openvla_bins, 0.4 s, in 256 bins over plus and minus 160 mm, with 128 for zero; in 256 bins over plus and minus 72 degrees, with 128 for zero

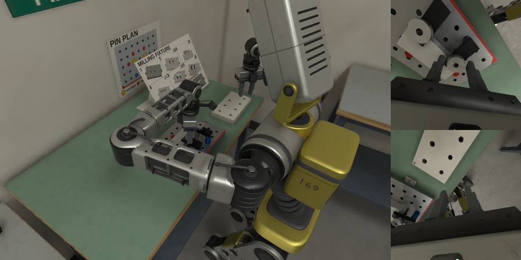R 225 -167 1053, -2 74 68, 96 -17 22, 36. L -22 23 913, -2 74 67, 2 68 -74, 46. Base. Camera 740, 2 -74 -67

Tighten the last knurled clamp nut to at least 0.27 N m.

128 128 128 128 128 128 84 128 128 128 129 94 97 0 128 128 128
